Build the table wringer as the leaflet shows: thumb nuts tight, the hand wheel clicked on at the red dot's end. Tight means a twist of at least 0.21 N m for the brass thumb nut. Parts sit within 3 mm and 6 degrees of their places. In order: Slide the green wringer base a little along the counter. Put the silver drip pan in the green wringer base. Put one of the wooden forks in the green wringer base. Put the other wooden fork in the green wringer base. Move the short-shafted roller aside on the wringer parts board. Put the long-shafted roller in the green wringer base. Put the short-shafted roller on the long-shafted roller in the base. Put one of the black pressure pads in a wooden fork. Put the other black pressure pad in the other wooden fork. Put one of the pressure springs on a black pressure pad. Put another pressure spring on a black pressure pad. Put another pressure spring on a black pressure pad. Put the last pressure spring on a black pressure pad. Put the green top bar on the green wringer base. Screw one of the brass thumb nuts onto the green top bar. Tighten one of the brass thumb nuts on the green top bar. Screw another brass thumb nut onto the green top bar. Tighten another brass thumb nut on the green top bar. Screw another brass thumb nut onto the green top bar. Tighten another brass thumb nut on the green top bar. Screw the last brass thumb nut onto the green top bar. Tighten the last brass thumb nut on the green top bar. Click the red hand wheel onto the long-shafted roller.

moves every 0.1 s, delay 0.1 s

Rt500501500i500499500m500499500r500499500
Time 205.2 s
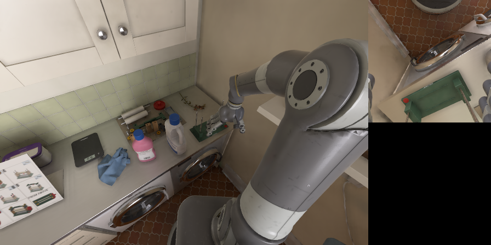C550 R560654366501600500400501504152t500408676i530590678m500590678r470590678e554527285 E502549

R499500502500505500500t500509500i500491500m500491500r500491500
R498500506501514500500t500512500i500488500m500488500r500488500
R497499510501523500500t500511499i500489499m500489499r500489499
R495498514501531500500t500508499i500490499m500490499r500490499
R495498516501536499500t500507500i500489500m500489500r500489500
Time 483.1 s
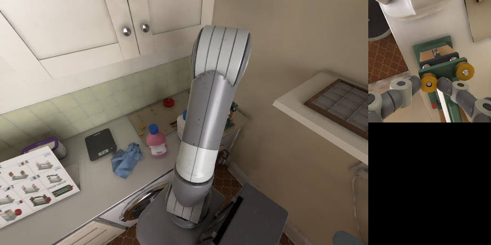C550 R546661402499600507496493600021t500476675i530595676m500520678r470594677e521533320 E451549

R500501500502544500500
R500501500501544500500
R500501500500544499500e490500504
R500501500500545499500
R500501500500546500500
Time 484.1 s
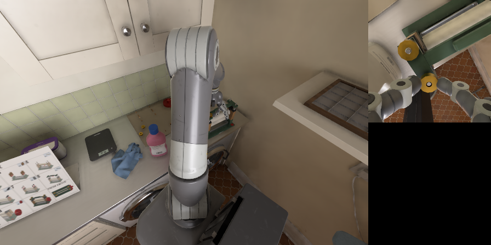C550 R545661402505600499597495478021t500476675i530595676m500520678r470594677e509536327 E451549

R501500499502553504500
R500500499501553502500
R500501500500553500500e491504506
R500501500500547500500
R500500500500538500500
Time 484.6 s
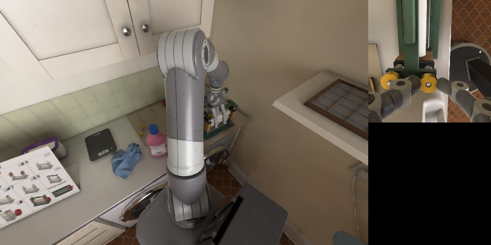C550 R545661403501600499534499406021t500475675i530595676m500519678r470594677e504538331 E451549

R500500500500525500500
hold
hold
R500500501m500487495
R500499501500499500500t500504499m500494498
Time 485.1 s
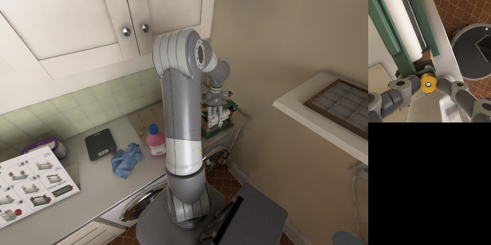C550 R545661403500600498513498401021t500475675i530595676m500519678r470594677e502539332 E451549

R500498501500496500500t500499500m500499500
R500497501501486500500t500498500m500501500
R500496501501476500500t500497500m500502500
R500496500500462500500t500496500m500503499
R500498500500450500500t500498500
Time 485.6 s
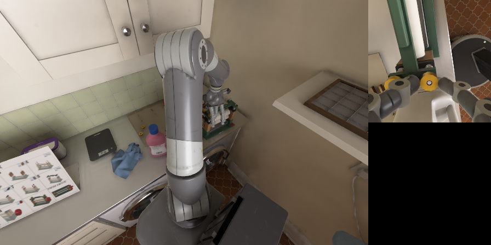C550 R545660403501600499549499413027t500473675i530595676m500523679r470594677e505537330 E451549

R500499500500446500500
R500500499500447500500i500511494m500503500r500511494
R500500499500447500500i500517491r500517491
R500500500500447500500i500517490r500517490
R500500500500448500500t500499500i500515490r500516489
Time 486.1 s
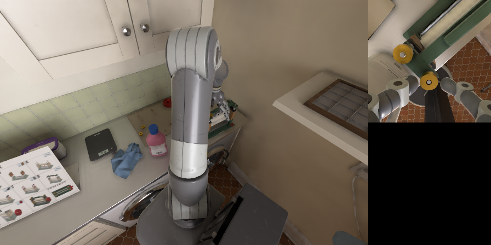C550 R545660402502600500600498498032t500472675i530609668m500526678r470609669e511535326 E451549

R500500500500450500500i500513490r500514489
R500500499500450501500i500510492r500511492
R500500499500450501500i500507495e514498494
R500500500500450500500r500503498
R500500500500450500500r500501499
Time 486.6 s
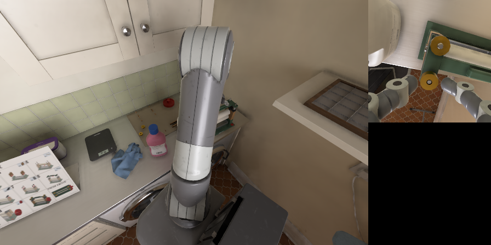C550 R545660402500600501557499582033t500471676i530625657m500527678r470624657e517534323 E451549

R500500500500450500500
R500499500500450500500
R501500499500451500500r500503497
R501502500500458500500
R500504500500466500500
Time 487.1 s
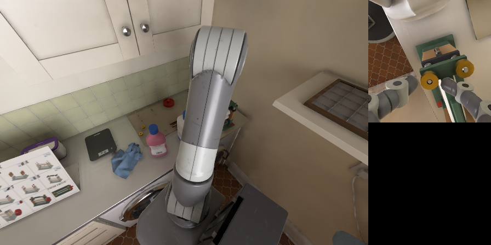C550 R546660402499600501469499595033t500471676i530624657m500527678r470622659e523534322 E451549

R500504500500477500500
R500503500500487500500
R500502500500493500500
R499501500500497500500
hold
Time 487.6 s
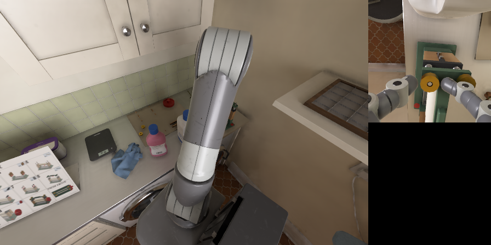C550 R546661402499600501445499584033t500471676i530624657m500527678r470622659e524534322 E451549

R500500500
hold
hold
R500500499500501501500t500503500m500496500r500503498
R500500499500502501500t500511500m500495500
R500500500500505500500m500495500
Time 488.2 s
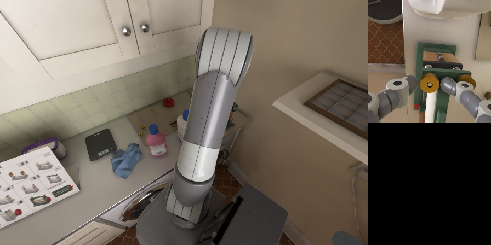C550 R546662402498600501447498585027t500474676i530624657m500524678r470624658e525535322 E451549

R500500500501509500500t500504500m500499500
R499500500502517501500t500501499m500494498r500500501
R499501500503526501500t500504498i500497503m500488496r500494505e498497495
R499501500504535500500t500509496i500493506m500483494r500493506
R499500499504542500500t500510496i500492507r500490508
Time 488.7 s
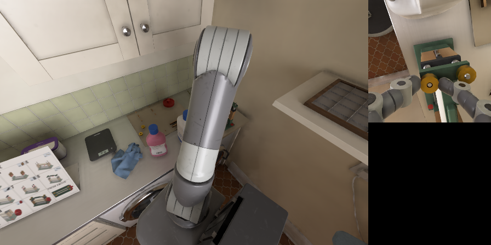C550 R546662402499600506485494599022t500476676i530621660m500521678r470617663e522533320 E451549

R499500499503544500500t500511497i500490508m500485495r500494505
R499500500502543500500t500510497i500492506r500496503
R499500500501543500500r500498501
R499500500500544500500i500496503r500498501
R500500501500544500500
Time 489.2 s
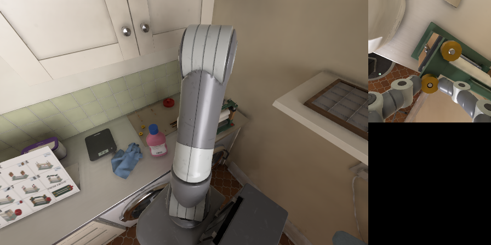C550 R545662402505600507564491576021t500477675i530610669m500521678r470609670e515533321 E451549

R500500501500545500500i500498501r500495503
R500500501500547499500
R500500501500549500500r500494503
R501500501500552503500e494506511
R501500501500554505500r500496502
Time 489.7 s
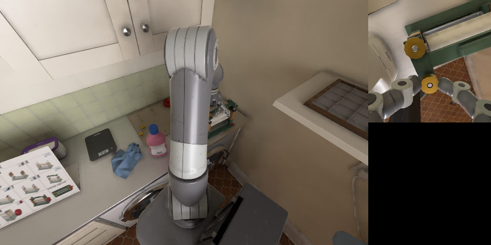C550 R545662402507600500600493493021t500477675i530603673m500521678r470602673e509535327 E451549

R501500500501555505500r500495502
R501499500502556503500
R501499500501556501500r500496502
R500500500500553500500r500497501
R500500500500544500500
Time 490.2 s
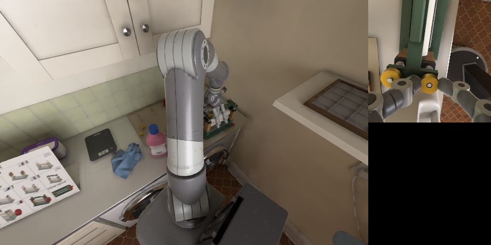C550 R544662403501600499542498409021t500477676i530603673m500521678r470596676e503538331 E451549

R501499500500533500500e495502502
R501499500500517500500
R500500500500505500500
hold
hold
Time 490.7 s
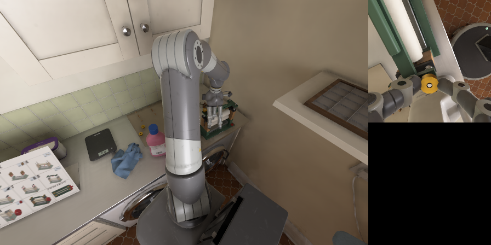C550 R545662404500600498512498401021t500477676i530603673m500521678r470595676e502539332 E451549

R500498500501498500500t500508498i500503498m500490497
R500497500501495500500t500502499i500501499m500497499
R500496500500486500500t500499500i500501500m500501500
R500495500500476500500t500498500m500502500
R500495500500462500500t500497500m500503500
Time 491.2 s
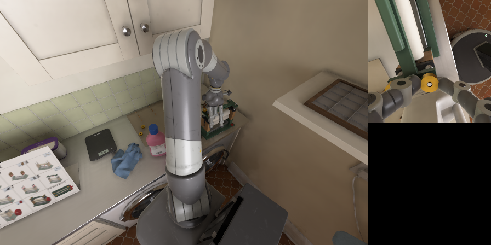C550 R545660403501600499533499406025t500475676i530602674m500523678r470595676e503538331 E451549

R500498499500450500500t500496500m500503500
R500500500500446500500i500502499r500504498
R500500500500447500500i500511493r500514492
R500500500500448500500i500515489r500520489
R500499499500447500500m500501500r500518489
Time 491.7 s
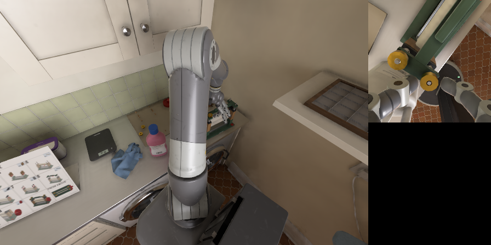C550 R544660403502600500597498477032t500471676i530612668m500526678r470607670e509536327 E451549

R500499499500448500500i500507495r500513491
R500500500500449501500i500505496r500510492
R500500499500450501500i500505496r500508494
R500500499500450500500i500507494r500505496
R500500499500450500500i500506494e514498495
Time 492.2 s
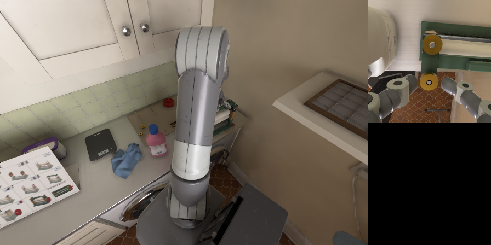C550 R545660402501600501572499569033t500471676i530620661m500527678r470625657e515534324 E451549

R500500500500450500500
R501500500500450500500i500503497r500503497
R500500500500450500500i500503497
R500500500500451500500i500503497
R500501500500458500500i500503497
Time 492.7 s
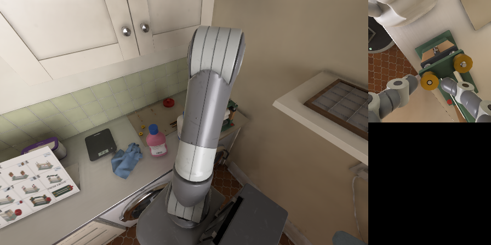C550 R546660402500600501483499599033t500471676i530620661m500527678r470622659e522534322 E451549

R500503500500467500500i500503497
R500504500500477500500i500503497
R500503500500486500500
R500502500500493500500i500503497
R500501500500497500500i500503497
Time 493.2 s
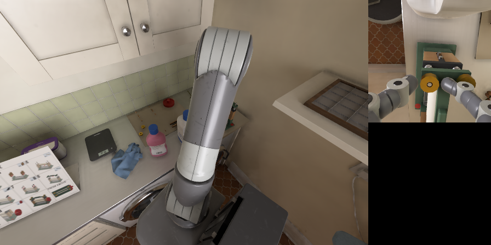C550 R546662402499600501446499584033t500471676i530617663m500527678r470622659e524534322 E451549

R500501500
Ri500505496
hold
Ri500505496
Rt500505500i500506495m500495500r500502498
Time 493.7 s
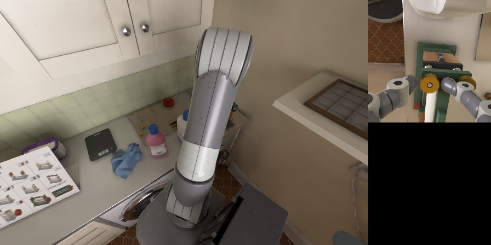C550 R546662402499600501445499584033t500471676i530620661m500527678r470622659e524535322 E451549

R500499500500501500500t500506500m500494500
R500499500500503501500t500506500m500494500
R500500500500505501500t500506500m500498500r500503497
R500500499501509500500t500504498i500501499m500493497r500503498
R500500499502517500500t500508497i500498502m500487495r500499501
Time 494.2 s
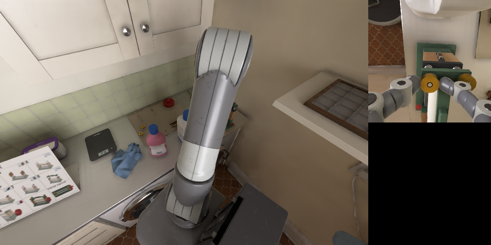C550 R546662402499600502453498588024t500476677i530623659m500523679r470622660e524534322 E451549

R499501500503526501500t500510496i500493506m500481493r500494504
R499500499504535501500i500491507m500482493r500492506
R499500499504542500500t500511496i500491507r500492506
R499500500503544500500i500493505r500492505
R499500500502544500500i500493505r500492505
